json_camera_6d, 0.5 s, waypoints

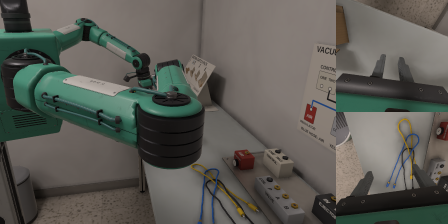R 46 83 804, 20 93 30, 93 -27 24, 90. L -106 -60 1349, 12 91 41, -34 -34 87, 29. Base. Camera 541, 1 -93 -36
{"right": {"position": [0.046, 0.083, 0.804], "rotation": [-0.305, -0.230, 0.924, 0.932, -0.274, 0.239], "gripper": 0.090}, "left": {"position": [-0.106, -0.060, 1.349], "rotation": [-0.931, 0.247, -0.268, -0.343, -0.344, 0.874], "gripper": 0.029}, "base": [0.000, 0.000, 0.000]}

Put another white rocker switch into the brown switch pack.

{"right": {"position": [0.083, 0.090, 0.686], "rotation": [-0.302, -0.251, 0.920, 0.936, -0.264, 0.235], "gripper": 0.094}, "left": {"position": [-0.106, -0.060, 1.349], "rotation": [-0.931, 0.247, -0.268, -0.343, -0.344, 0.874], "gripper": 0.029}, "base": [0.000, 0.000, 0.000]}
